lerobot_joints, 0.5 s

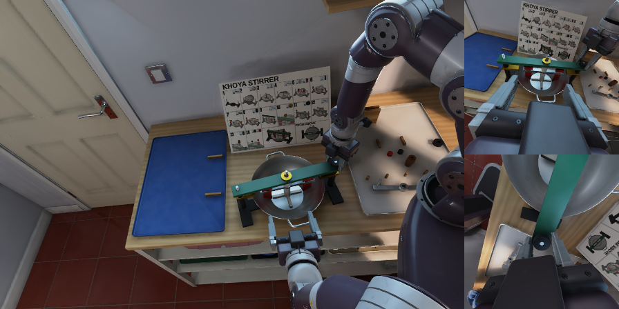R joints 42 24 39 110 0 6 -96, 274 -379 166, 0 0 -100, 82 -57 0, 40. L joints -26 13 84 70 -50 -58 11, 381 -131 228, 29 -87 -40, -95 -32 0, 94. Torso joints 909. Base. Camera 339 147 937, 29 -52 -80, -95 -26 -18
{"right_j1.pos": 41.5, "right_j2.pos": 24.3, "right_j3.pos": 39.3, "right_j4.pos": 110.5, "right_j5.pos": -0.3, "right_j6.pos": 6.0, "right_j7.pos": -96.2, "right_grip.pos": 42, "left_j1.pos": -26.1, "left_j2.pos": 13.0, "left_j3.pos": 83.7, "left_j4.pos": 70.4, "left_j5.pos": -50.3, "left_j6.pos": -58.0, "left_j7.pos": 10.6, "left_grip.pos": 100, "t1.pos": 908.6, "forward.pos": 0.0, "left.pos": 0.0, "turn_left.pos": 0.0}

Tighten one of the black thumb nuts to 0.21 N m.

{"right_j1.pos": 41.6, "right_j2.pos": 25.1, "right_j3.pos": 38.1, "right_j4.pos": 111.2, "right_j5.pos": 0.6, "right_j6.pos": 5.5, "right_j7.pos": -151.4, "right_grip.pos": 42, "left_j1.pos": -26.1, "left_j2.pos": 13.0, "left_j3.pos": 83.7, "left_j4.pos": 70.4, "left_j5.pos": -50.3, "left_j6.pos": -58.0, "left_j7.pos": 10.6, "left_grip.pos": 100, "t1.pos": 908.6, "forward.pos": 0.1, "left.pos": 0.0, "turn_left.pos": 0.0}
